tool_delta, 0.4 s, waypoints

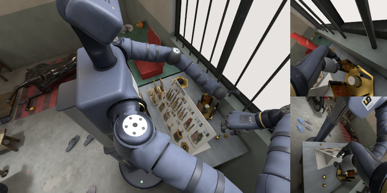R 277 609 231, -4 100 6, -93 -6 35, 7, tips 15 31 125, 16 62 125, 6 43 74, -10 40 66, -21 39 60. L 326 793 572, -1 99 13, -8 13 -99, 0, tips 16 -39 124, 17 -52 126, 7 -45 63, -10 -43 55, -22 -42 51. Base. Camera 1733, -11 79 60, 99 14 0

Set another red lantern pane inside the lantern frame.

R500500500500500500501t500500500i500500500m500500500r500500500l500500500 L500501513500500500500t500501500i500499500m500500500r500500500l500500500 B500500500
